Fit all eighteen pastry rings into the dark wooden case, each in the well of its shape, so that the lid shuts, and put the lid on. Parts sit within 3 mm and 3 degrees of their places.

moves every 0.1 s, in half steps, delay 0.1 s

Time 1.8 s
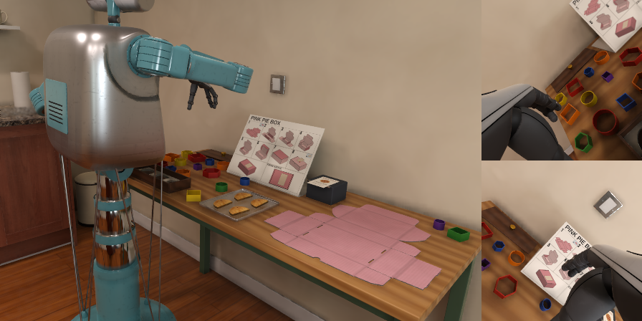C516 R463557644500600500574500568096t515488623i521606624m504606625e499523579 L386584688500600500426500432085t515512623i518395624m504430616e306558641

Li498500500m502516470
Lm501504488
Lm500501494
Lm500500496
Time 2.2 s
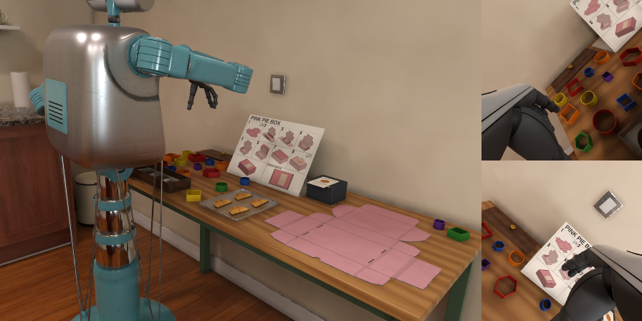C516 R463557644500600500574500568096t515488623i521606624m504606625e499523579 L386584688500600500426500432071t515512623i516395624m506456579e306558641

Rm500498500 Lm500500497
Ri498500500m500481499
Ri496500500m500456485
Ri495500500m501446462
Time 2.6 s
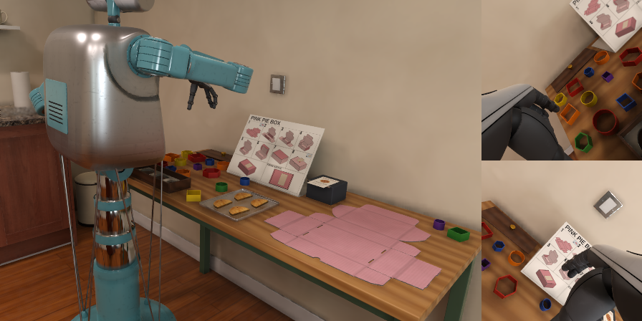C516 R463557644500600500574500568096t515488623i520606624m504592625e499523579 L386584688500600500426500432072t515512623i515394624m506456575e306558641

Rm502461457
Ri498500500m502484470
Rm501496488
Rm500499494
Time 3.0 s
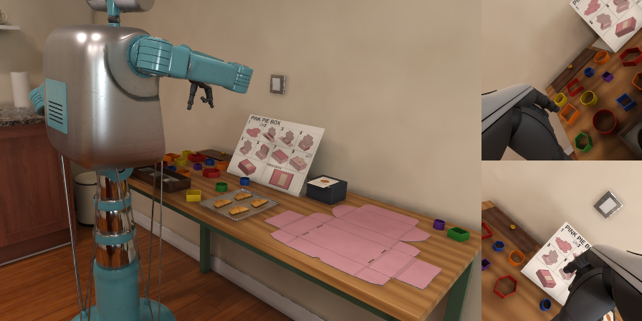C516 R463557644500600500574500568071t515488623i516605624m506544580e499523579 L386584688500600500426500432072t515512623i515394624m506456575e306558641

Rm500500496
R500504500m500500497e503494500 L500504500
R500516500e508488501 L500516500e500514500
R500530500e511492504 L500532503e500526503
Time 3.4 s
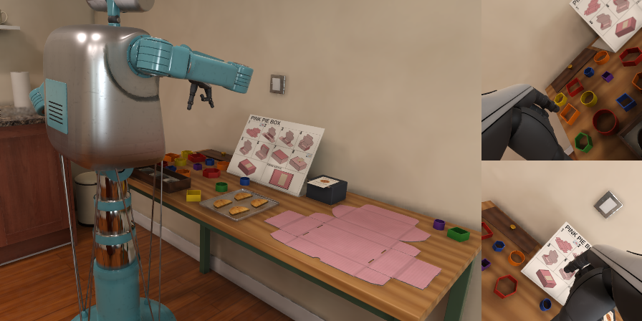C516 R463558644500600500574500568072t515488623i515606624m506544575e499523579 L386584688500600500426500432072t515512623i515394624m506456575e306558641

R501544501e512504505 L501548504499500501500e501538501
R501554501e511514506 L503560503497500503500e503542500
R501552501e508520506 L503560500497500503500e504542499
R500542500e508522506 L500550500e503538500
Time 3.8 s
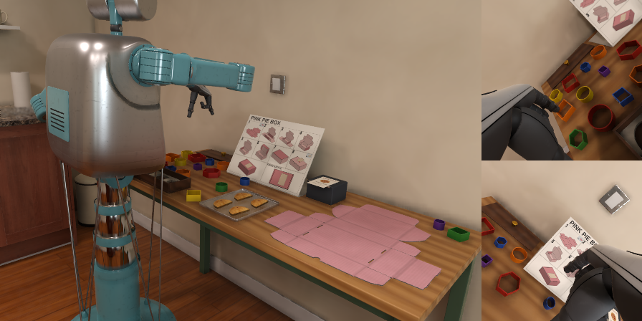C516 R463568644500600500574500568072t515488623i515606624m506544575e501524581 L386595689499600499426498432072t515512623i515394624m506456575e307568641

R500540500e507524507 L501548501499500501500e503538503
R500544500499500501500e507528507 L501550501497500503500e504540504
R500542500e508528509 L501548501e504540504
R500540500e508528509 L501548501497500503500e504540504
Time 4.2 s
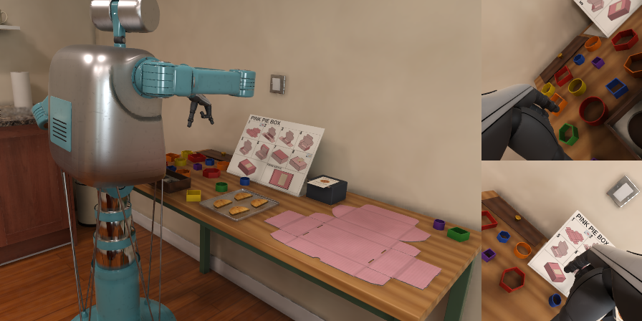C516 R463577644500600499574501567072t515488623i515606624m506544575e503530582 L386606689497600497426496432072t515512623i515394624m506456575e308576642

R500540500e506528510 L501550501e504538504
R500540500e506526510 L501550501498500504500e504538504
R500538500e506522510 L500548500498500504500e504538504
R499530499e506518510 L501538501e504536507
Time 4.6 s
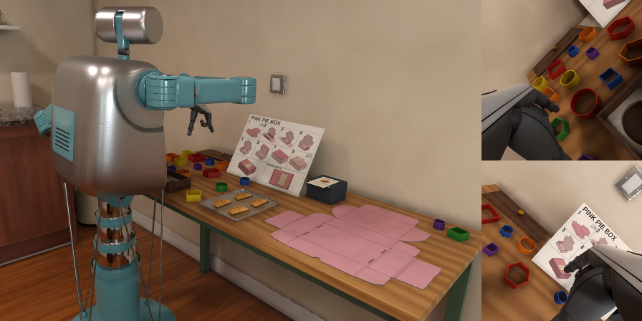C516 R463586644500600499574501567072t515488623i515606624m506544575e504535584 L386616689495600495427493432072t515512623i515394624m506456575e308584643

R499518499e505508509 L500524500499500501500e501528507
R499506499501500499500e501496504
hold
hold
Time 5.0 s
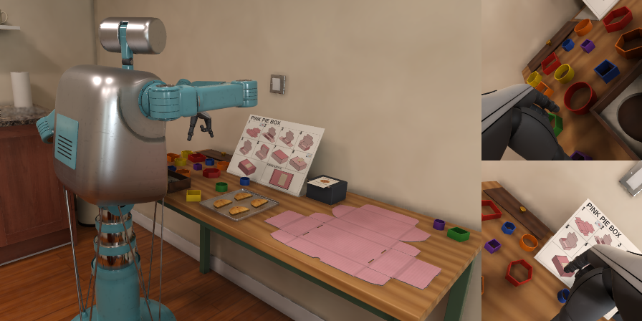C516 R463589644500600500574500568072t515488623i515606624m506544575e505536585 L386620689494600495427492433072t515512623i515394624m506456575e309587644

R501502501
L501502501
hold
R499502499499500501500
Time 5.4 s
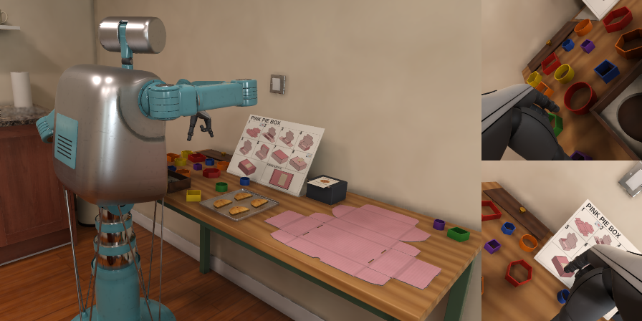C516 R463589644500600500574500568072t515488623i515606624m506544575e505536585 L386620689494600495427492433072t515512623i515394624m506456575e309587644

R495504497498502507500
R492510494496504514500
R486516491493506522500
R481520488491508529500
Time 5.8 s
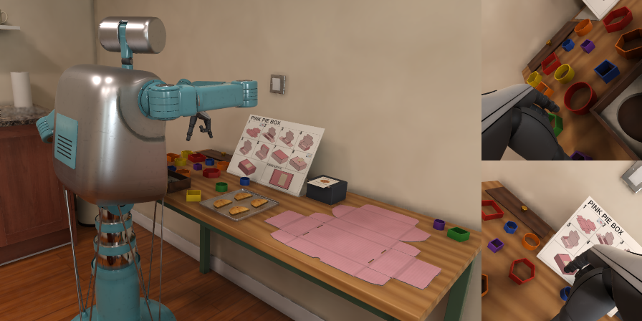C516 R462590643495600499575504567072t515488623i515606624m506544575e506537585 L386620689494600495427492432072t515512623i515394624m506456575e309587644

R475520484488510538500
R469520480486514544500
R463516479485518553500e517538474
R457510479482520561500e517542468
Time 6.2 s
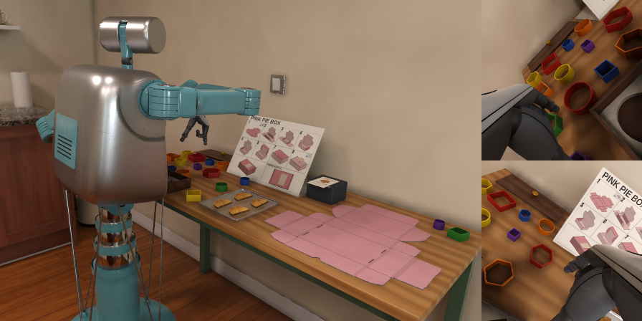C516 R454594639465593491574534558072t515488623i515606624m506544575e509546580 L386620689494600495427492433072t515512623i515394624m506456575e309587644

R457500479480524568500e518552460
R457490482480530574500e517558456
R461478486480534580500e516560449
R472464493479538585500e512564441
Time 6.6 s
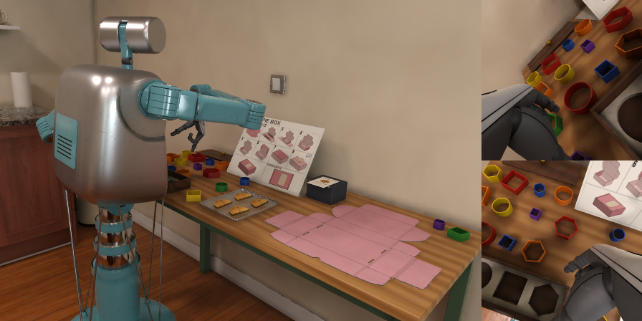C516 R443592636422562492556574538072t515488623i515606624m506544575e512557571 L386620689494600495427492433072t515512623i515394624m506456575e309588644

R487448501478542589500e508564434
R508438509474548595500e506564428
R537432518474554598500e502562421
R571430523474558600500e497560415
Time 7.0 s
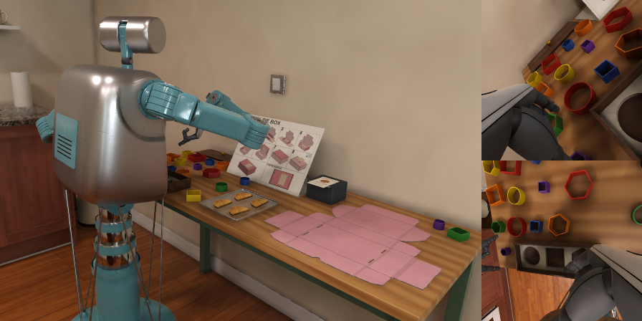C516 R442578637401502517504599512072t515488623i515606624m506544575e513570556 L386620689494600495427492433072t515512623i515394624m506456575e309587644

R605434525473562602500e491556409
R639446521471566603500e486550403
R674464512470568604500e482540401
R706486497470570604500e479530398
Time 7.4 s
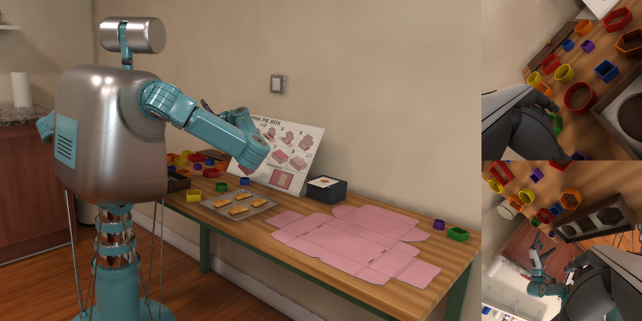C516 R463564643433452556446584506072t515488623i515606624m506544575e512578542 L386620689494600495427492432072t515512623i515394624m506456575e309588644

R727512475470572602500e475522396
R738538449470574602500e472512396
R741558420473574599500e472500399
R735576391473574596500e472488405
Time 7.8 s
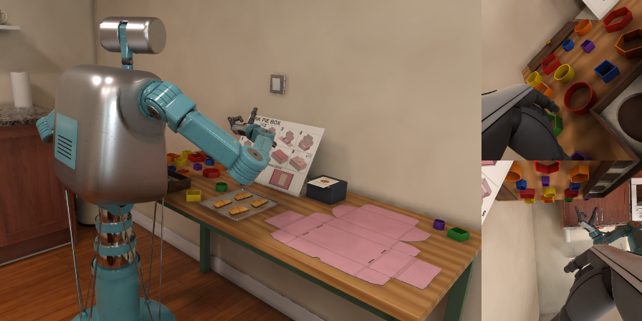C516 R519567637523450584411524538072t515488623i515606624m506544575e506582516 L386620689494600495427492433072t515512623i515394624m506456575e309587644

R719588364476574593500e473478409
R696594345480572589500e474470416
R670594330482570585500e478462426
R642584323487568581500e481456434
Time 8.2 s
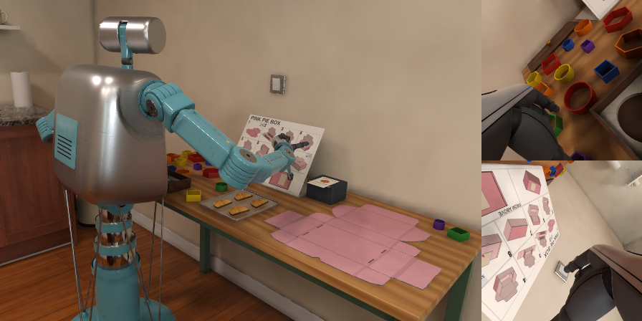C516 R565588606580499560441481578072t515488623i515606624m506544575e501575498 L386620689494600495427492433072t515512623i515394624m506456575e309587644

R614574324490564576500e484450442
R588564334493560573500
R566550345496556568500
R545538364498552564500e496448471
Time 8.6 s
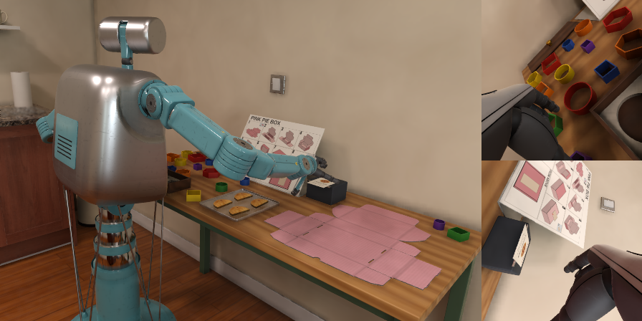C516 R587604568584550521496468595072t515488623i515606624m506544575e499563488 L386620689494600495427492433072t515512623i515394624m506456575e309587644

R530526386499548559500e501446480
R514518407504542555500e506448489
R504510429505538551500e506452495
R496504447506534549500
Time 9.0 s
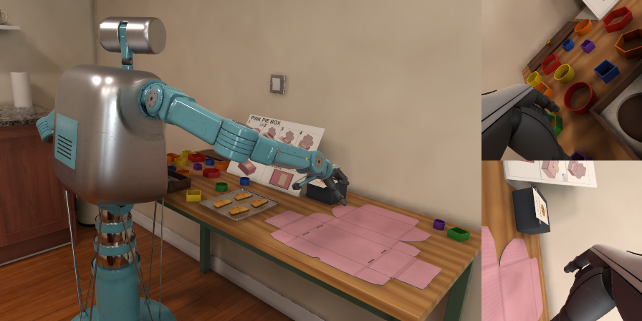C516 R591611544559581498539474588072t515488623i515606624m506544575e500551485 L386620689494600495427492432072t515512623i515394624m506456575e309587644

R491500465507528544500e512458505
R486496481507524542500e514460509
R483494493506520537500e513464512
R482494500508518533500e513468512
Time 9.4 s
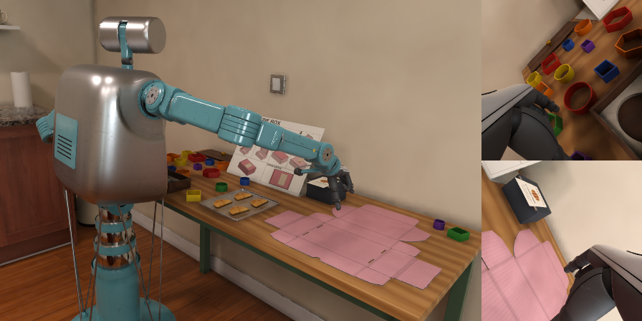C516 R588611538533594494560484579072t515488623i515606624m506544575e501545486 L386620689494600495427492433072t515512623i515394624m506456575e309587644

R481496509508514530500e510472515
R482494513507512526500e512478513 Le501504501
R485494513506510522500e511482512
R487494512505506517500e508488509 Le501500499
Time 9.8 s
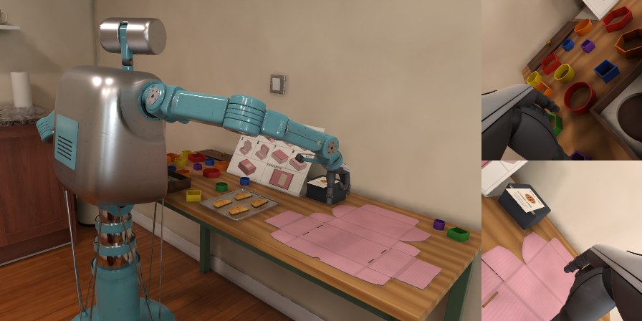C516 R583610540511599497571494571072t515488623i515606624m506544575e504539488 L386620689494600495427492432072t515512623i515394624m506456575e309588644

R490496509503504513500
R493498507502502509500
R497498505501502504500
R499500501
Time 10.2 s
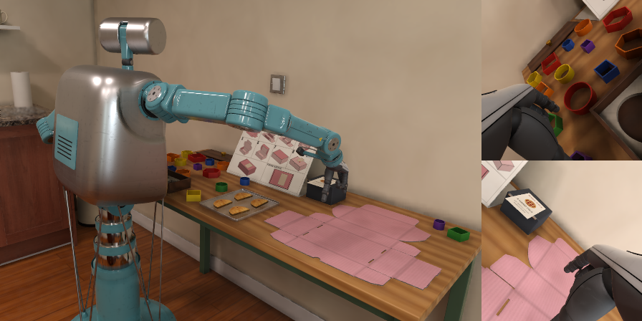C516 R580609542500600500574500568072t515488623i515606624m506544575e506537490 L386620689494600495427492433072t515512623i515394624m506456575e309588644

hold
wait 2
R501500499
R505498493
R511494482500502497500
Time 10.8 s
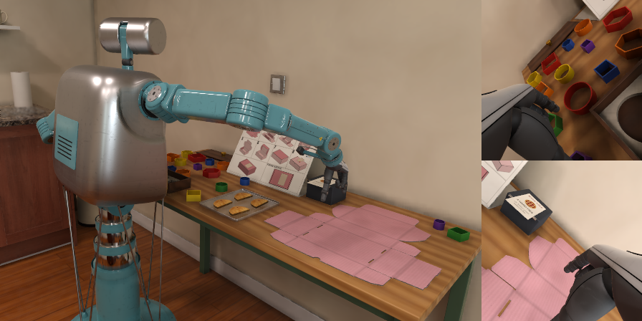C516 R580609542500600500574500567072t515488623i515606624m506544575e506537490 L386620689494600495427492432072t515512623i515394624m506456575e309588644

R517490468499504493500
R524488458499506493500e488516487
R529490448498508491500e489516488
R529492439496510493500e488522487
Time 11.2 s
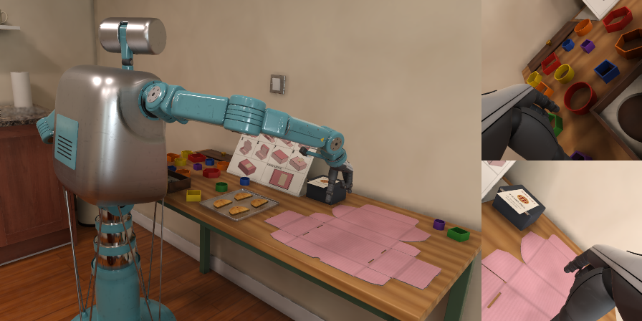C516 R584607535504600499576497565072t515488623i515606624m506544575e503541487 L386620689494600495427492433072t515512623i515394624m506456575e309588643

R527498434498510494500e484534488
R526504436498510494500e488544492
R523514442499508496500e489550496
R517524453500506497500e491552502
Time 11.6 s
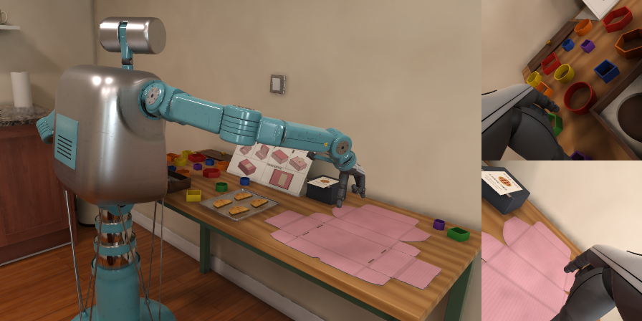C516 R590607521509600497580495560072t515488623i515606624m506544575e501549486 L386620689494600495427492432072t515512623i515394624m506456575e309588643

R512534465500506500500e502554511
R511540482500504503500e506554522
R510542502501500504500e511552530
R507542517501496504500e516546536
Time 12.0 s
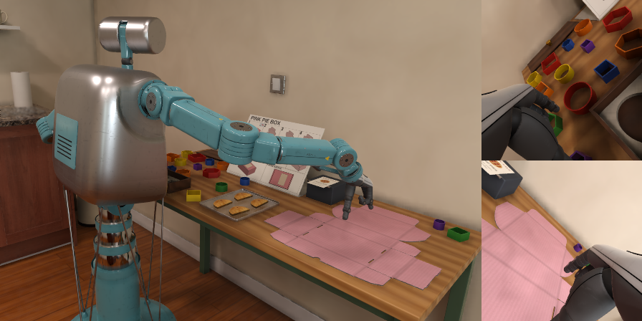C516 R592613515508600497582495557072t515488623i515606624m506544575e501558488 L386620689494600495427492433072t515512623i515394624m506456575e309588643

R507538532501494507500e517540544
R506532543501492507500e520534547
R504528550501490504500
R504520550501488504500
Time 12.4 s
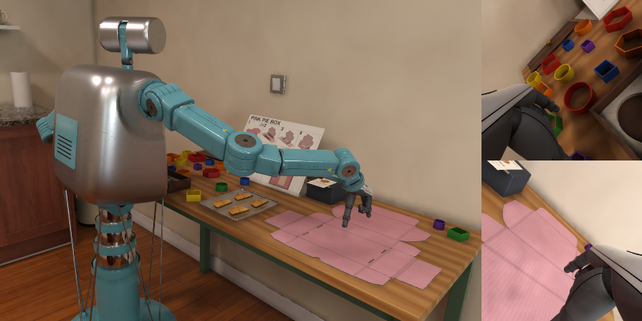C516 R594621521503600499580498560072t515488623i515606624m506544575e504567497 L386620689494600495427492432072t515512623i515394624m506456575e309588644

R504512547501490504500
R505508541500492503500
R504506531499494501500
R500502518500496500500
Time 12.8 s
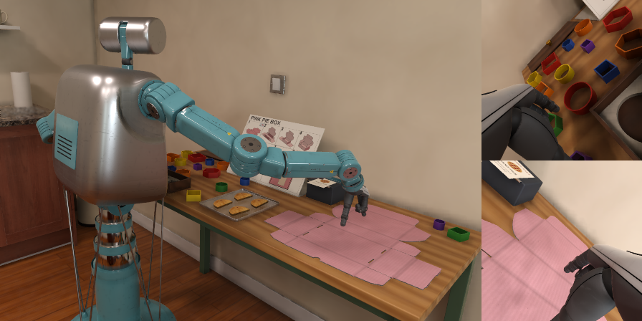C516 R594624531501600500575500566072t515488623i515606624m506544575e508570505 L386620689494600495427492432072t515512623i515394624m506456575e309588644

R499500508
hold
hold
R500500500501500501500t500501500i500499500 L496506501499516499500t500498500i500501500
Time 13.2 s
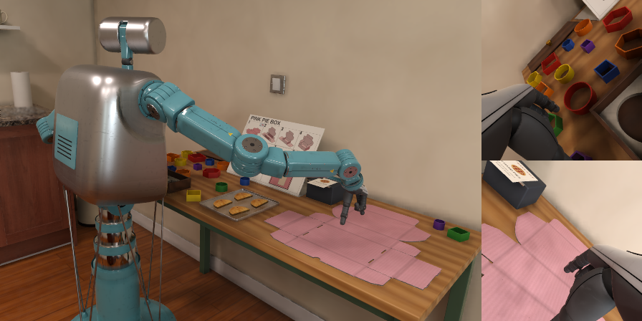C516 R595625534501600500574500568072t515488623i515606624m506544575e509570506 L386620689494600495427492433072t515512623i515394624m506456575e309588644

Rt500507502i500493502 L491510502500532497500t500493502i500507502
Rt500512501i500488501 L489512502502540496500t500488501i500512501
Rt500515501i500485501 L489512502502540496500t500485501i500515501
Ri500488500 L489512502500540497500i500512500
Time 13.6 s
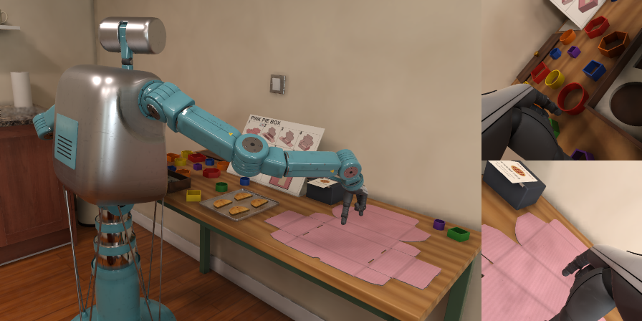C516 R595625534500600500574500568057t515497625i516595626m506544575e509570507 L385622689495600496413494450056t515502625i516405626m506456575e306584643

Rt500510500i500488500 L490512504500540497500t500490500i500512500
Rt500511500i500495500 L490512504502540496500t500489500i500511500
Rt500504500i500495500 L490512501502540496500t500496500i500503500
Rt500503500i500497500 L490512501500540497500t501484498i501514498m500500497
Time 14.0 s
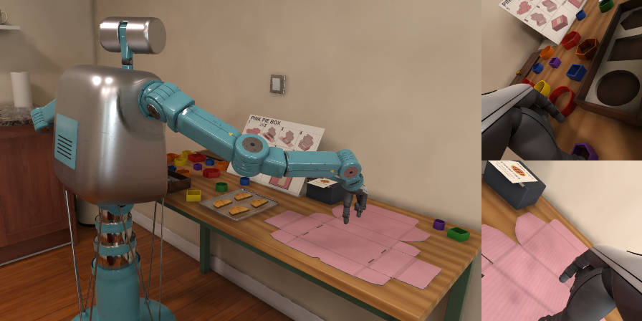C516 R595625534500600500574500568036t515511625i516582626m506544575e509570507 L382625690497600498402497481035t515488625i516420626m506456575e302578647

Rt500502500 L489510502500540497500t500499500i500502500m500500499
L489512502500540497500t499499500m500500501
Rt500500499i500498500 L489512502500540497500t499503500
Rt500507499i500491499m500500498 L490512504502538496500m500500501
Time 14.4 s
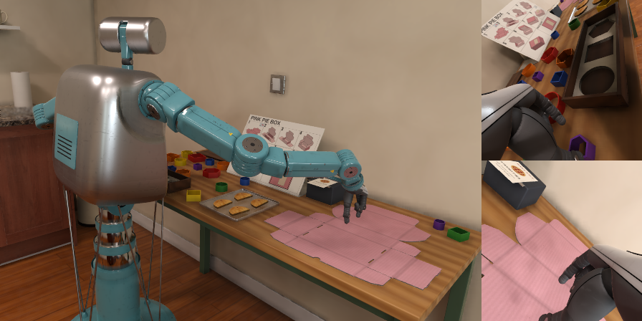C516 R595625534500600500574500568033t515513625i516580626m506544575e509570507 L380628690499600499401499510030t515484624i516423626m506456574e303575651

Rt500501500i500498500m500500499 L490512504500532497500
Ri500502500 L493508501501520499500
Rm500500501
L500500500
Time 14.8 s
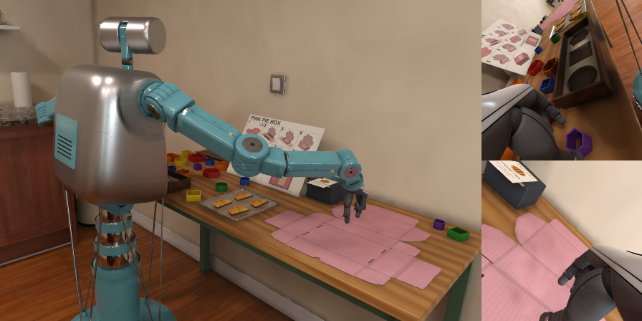C516 R595625534500600500574500568031t515515624i516577625m506544574e509570507 L379629691501600500403501526030t515484624i516422626m506456575e303574654

hold
hold
L500508500
L497514500499498501500
L497518500
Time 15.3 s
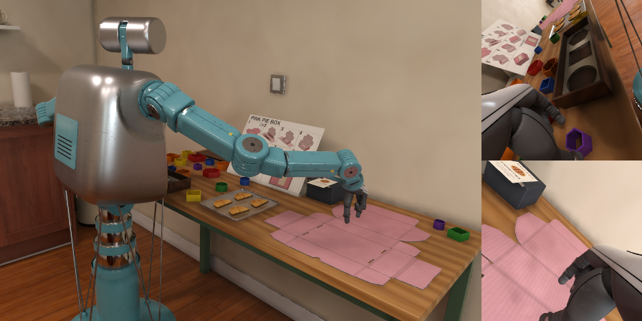C516 R595625534500600500574500568032t515514625i516579625m506544574e509570507 L379630691500600500403500526030t515484624i516422626m506456575e303574654

L500520500
L500522500
L500520500
hold
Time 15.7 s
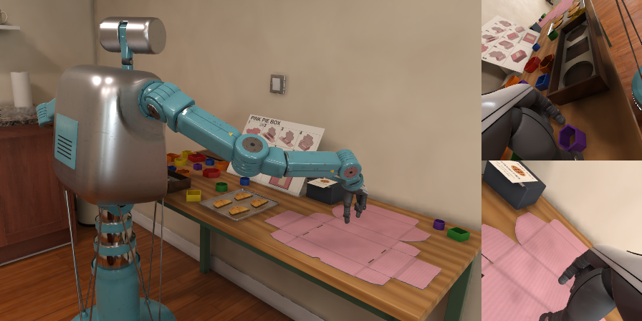C516 R595625534500600500574500568032t515514625i516579625m506544574e509570507 L378635691500600499403500525030t515484624i516422626m506456575e304576654

L500504500
hold
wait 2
Lt500494500i499506500
Lt500489500i499511500
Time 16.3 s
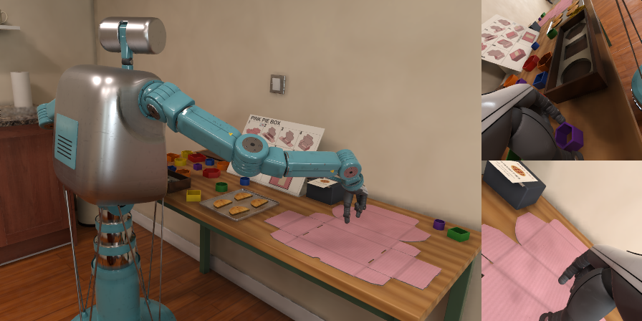C516 R595625534500600500574500568032t515514625i516579625m506544574e509570507 L378636691500600499403500525030t515484624i516423626m506456575e304576654

Lt500488500i500512500
Lt500489500i501512500
Lt500501500i500503499
Lt501496499i501507498m500500499
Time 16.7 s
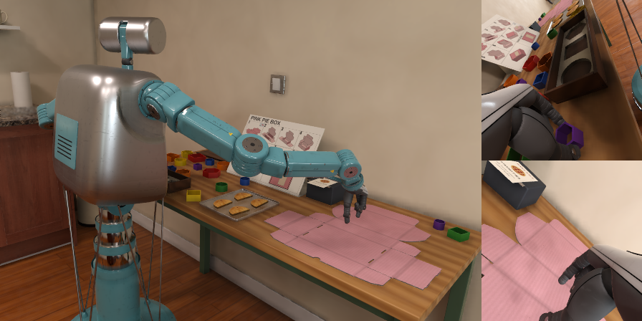C516 R595625534500600500574500568032t515514625i516579625m506544574e509570507 L378635691500600499403500525016t515476625i515432626m506456574e304576654

Lt501490497i501511496m500500497
Lt502486496i502512496
R501500501499500501500 L500490500500502500500t501487497m500500497
L500474500500508500500t501486497i502513497m500500497
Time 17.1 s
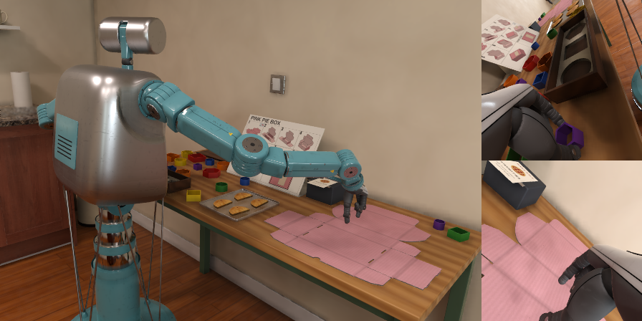C516 R595625534500600500574500568032t515514625i516579625m506544574e509570507 L378635691500600499403500525015t515475624i515434625m506456571e304575654

L501462501500516500500m500500497
L501456501500526500500m500500497
L504456502500534500500
L508458503500536500500m500500497
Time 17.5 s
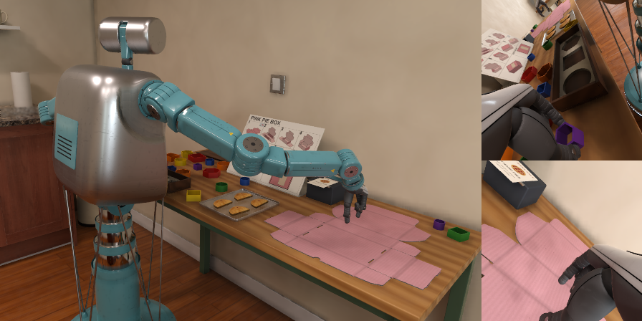C516 R595625534499600500574501568032t515514625i516579625m506544574e509570507 L379626691500600500409500542015t515475624i515434625m506456568e305572659

L518466505500536500500
L531478508500536500500m500500497
L539488511500536500500
L543496513499536499500e543444579
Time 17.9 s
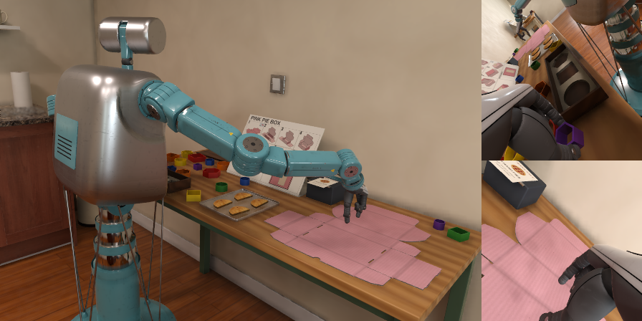C516 R595625534499600499574501568032t515514625i516579625m506544574e509570507 L383621692500600500421500562015t515475624i515434625m506456565e308567668

L539500514499534499500m500499498e544452568
L533500513500530500500e544488547
L531500510500528500500e545532527
L536500511500530500500e554558519
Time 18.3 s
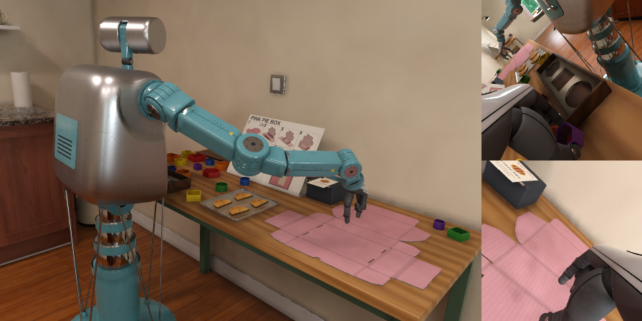C516 R595625534499600499574501568032t515514625i516579625m506544574e509570507 L392621695500600499440500580016t515475624i515434625m506455563e320562683

L543500513501532499500
L546500513501532499500
L540500512500526500500e563532519
L525498507500516500500
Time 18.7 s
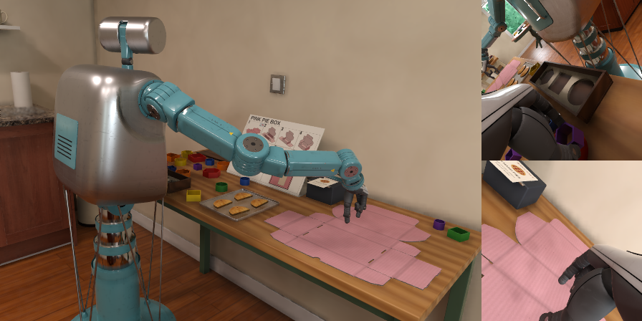C516 R595625534499600499574501568032t515514625i516579625m506544574e509570507 L400621697500600499457501590016t515475624i515434625m506455563e330572686

L510498502
hold
L500500500
hold
B500498501
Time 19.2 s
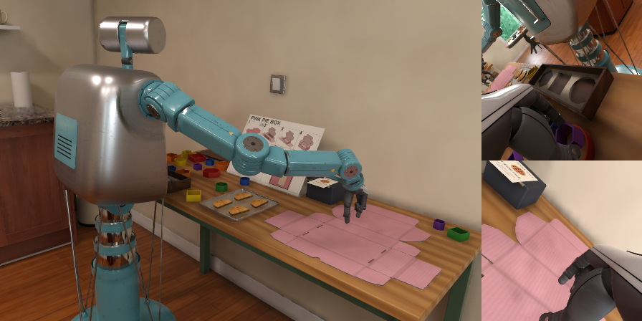C516 R595625534499600500574501568032t515514625i516579625m506544574e509570507 L402621698500600500462500592016t515475624i515434625m506455563e336573687

B500492504
B500483509
B500473515
B500464520
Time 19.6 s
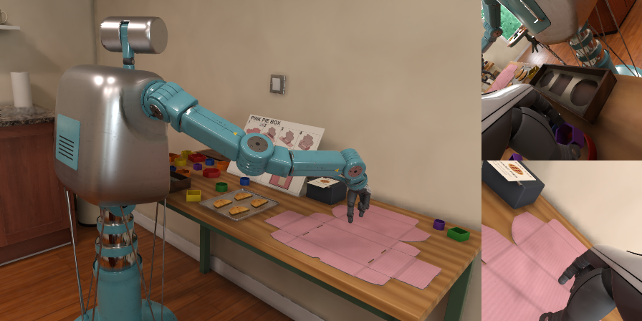C516 R599624534499600499572501569032t515514625i516579625m506544574e513570506 L403621695500600499460501592016t515475624i515434625m506455563e336573684

B501455524
B501448527
B501443530
B502438533
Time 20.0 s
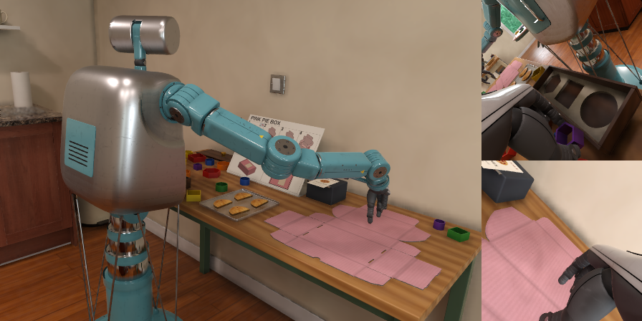C516 R618625535499600499566501575032t515514625i516579625m506544574e536570500 L409621678500600500452501588016t515475624i515434625m506455563e344573660

B502435535
B502433537
B502432537
B502433536
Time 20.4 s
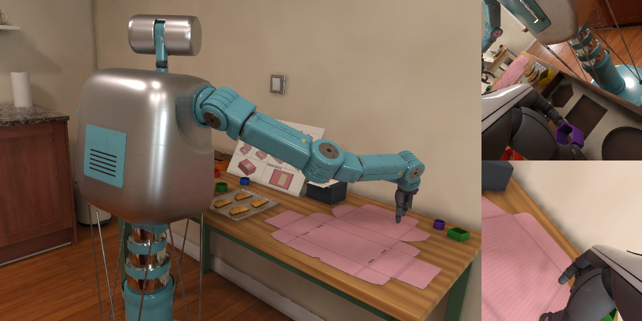C516 R638625539499600499558501581032t515514625i516579625m506544574e556569497 L416621661500600500443501582016t515475624i515434625m506455563e352573640

B502435535
B502439533
B501443531
B501449527
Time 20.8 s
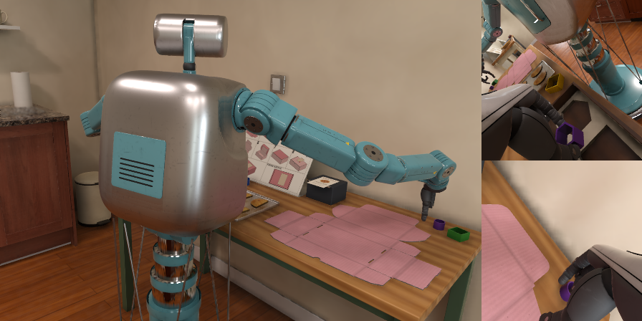C516 R660625546499600499550501587032t515514625i516579625m506544574e584569495 L427621643500600500435500576016t515475624i515434625m506455563e365573615

B501457523
B501465519
B500474515
B500483510
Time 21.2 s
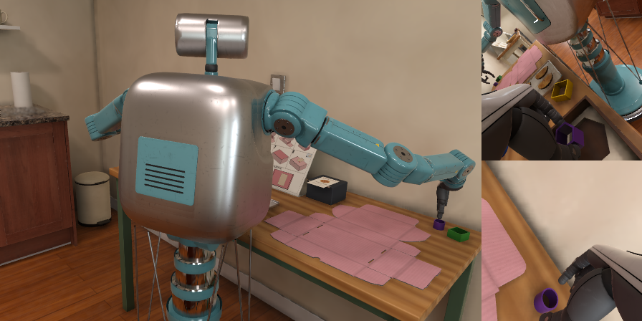C516 R674625551499600499544501590032t515514625i516579625m506544574e603569495 L434621632500600500430500572016t515475624i515434625m506455563e375573599

B500492504
hold
L499502501
hold
